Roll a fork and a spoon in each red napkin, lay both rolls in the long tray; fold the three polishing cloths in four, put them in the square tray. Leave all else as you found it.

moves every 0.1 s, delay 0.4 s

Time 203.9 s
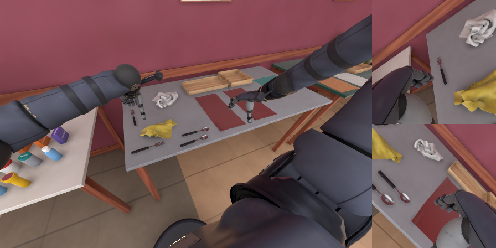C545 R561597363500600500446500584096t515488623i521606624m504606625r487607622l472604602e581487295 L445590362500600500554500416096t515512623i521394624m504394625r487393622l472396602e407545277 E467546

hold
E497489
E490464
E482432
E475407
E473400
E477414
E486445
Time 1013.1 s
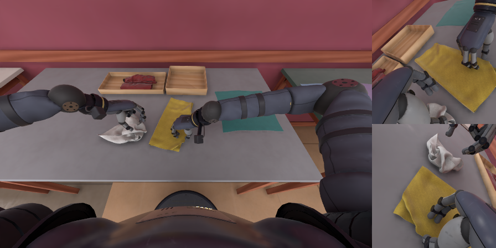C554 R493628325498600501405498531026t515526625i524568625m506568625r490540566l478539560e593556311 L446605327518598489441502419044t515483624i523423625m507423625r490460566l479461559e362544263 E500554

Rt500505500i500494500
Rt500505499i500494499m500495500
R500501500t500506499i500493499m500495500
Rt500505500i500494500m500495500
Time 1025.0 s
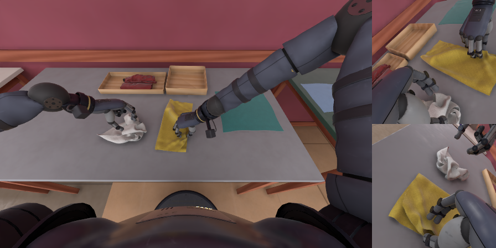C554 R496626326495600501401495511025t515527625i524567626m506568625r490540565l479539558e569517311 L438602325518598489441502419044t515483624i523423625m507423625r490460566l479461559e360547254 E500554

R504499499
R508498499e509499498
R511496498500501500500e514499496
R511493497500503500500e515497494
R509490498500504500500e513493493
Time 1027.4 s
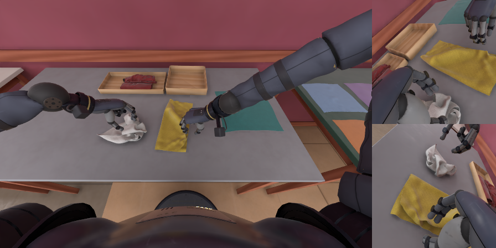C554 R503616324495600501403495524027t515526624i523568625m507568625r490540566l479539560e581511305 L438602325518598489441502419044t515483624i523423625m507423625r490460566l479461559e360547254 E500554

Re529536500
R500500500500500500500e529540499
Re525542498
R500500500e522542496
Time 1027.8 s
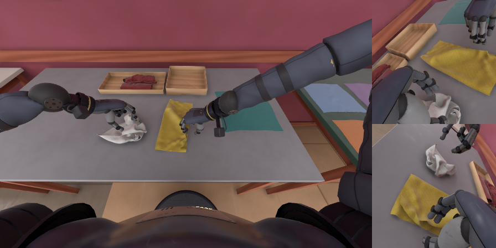C554 R503617324495600501403495524027t515526624i523568625m507568625r490540566l479539560e587517305 L438602325518598489441502419044t515483624i523423625m507423625r490460566l479461559e360547254 E500554

Re518543495
Re511535496
R501500500
hold
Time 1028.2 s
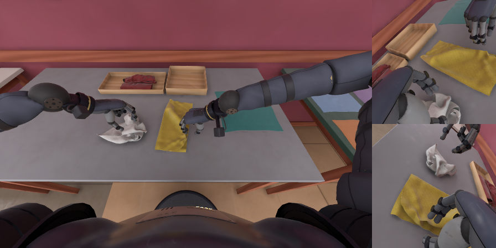C554 R503617324495600501403495524027t515526624i523568625m507568625r490540566l479539560e599534305 L438602325518598489441502419044t515483624i523423625m507423625r490460566l479461559e360547254 E500554

hold
R498499499500505500500t500498500i500501500m500501500 L502501499
R496498497500510500500t500490500i500510500m500510500 L504501499
R495498496499513499500t500490500 L505501499500499500500
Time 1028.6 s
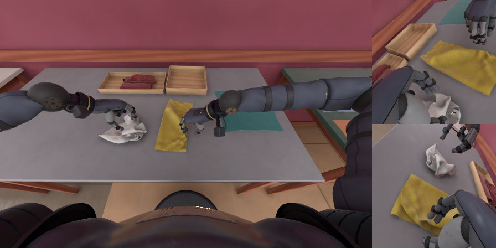C554 R503616324495600501403495524027t515526624i523568625m507568625r490540566l479539560e604547303 L438602325518598489441502419044t515483624i523423625m507423625r490460566l479461559e360547254 E500554

R494498495499516499500 L505501500500498500500
R494497495500518499500 L505502500
R494497496500518500500 L506502499500499501500
R493498496500518500500 L506501499501498501500
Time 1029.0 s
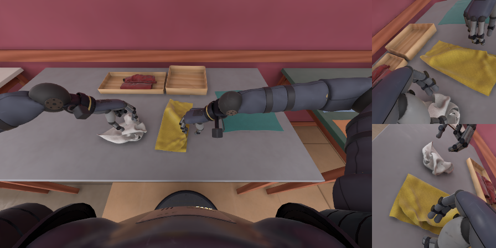C554 R503616324495600502405495532033t515523624i523571625m507571625r490540566l479539560e604547303 L439602325518598489441502419044t515483624i523423625m507423625r490460566l479461559e360547255 E500554

R493498496500518499500 L506501499
R494497495500518499500 L505502499500499500500
R494498495500518500500 L505502499500499500500
R494500495500517500500 L506502499500499500500
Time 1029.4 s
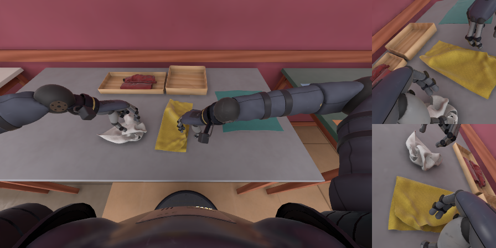C554 R500615322497600502417496555047t515516624i523578625m507578625r490540566l479539560e601551305 L442603325517598490443501418044t515483624i523423625m507423625r490460566l479461559e360546257 E500554

R495503495500517499500e477507511 L506501499500498501500
R495503494500518500500e476506511 L505501500
R496503494500518500500 L505502500501499500500
R496503494500518499500 L506502499501499500500
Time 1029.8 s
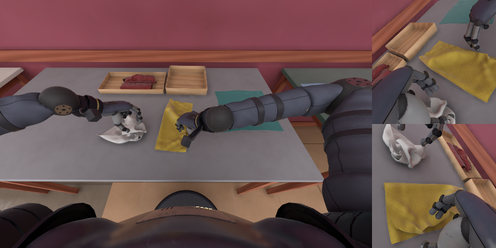C554 R497614320498600502435497576047t515516624i523578625m507578625r490540566l479539560e595555310 L444603325517598491445502417044t515483624i523423625m507423625r490460566l479461559e361546258 E500554

R495503494500518499500 L506501499500498500500
R495504494500517500500 L506501499
R496504494500517500500 L506501499500499501500
R496503494500518499500e473509506 L506502499501499501500
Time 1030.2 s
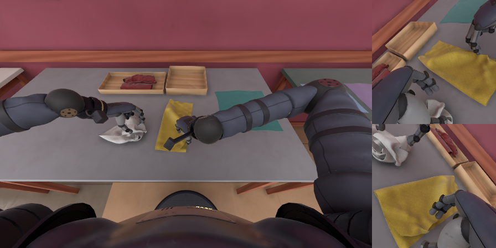C554 R495615317498600503458497591047t515516624i523578625m507578625r490540566l479539560e585559314 L446605324516598492446502416044t515483624i523423625m507423625r490460566l479461559e361545261 E500554

R495503495500517499500e473507505 L505502500501499500500
R496503496500513500500e480503503 L504501500500499500500
R498502497500508500500e487498502 L503500499
R500500499500504500500
